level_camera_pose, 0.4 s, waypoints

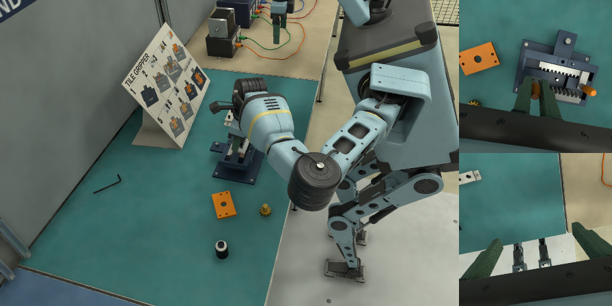R 137 625 1226, 0 100 0, 30 0 95, 110. L -33 755 794, -23 97 7, 30 0 95, 13. Base. Camera 880, -5 70 71, 100 7 0
R534656557500600500530500595110 L492689448477597507530500595013 B500500500

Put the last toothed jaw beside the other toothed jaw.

L492691448477597507531501595000
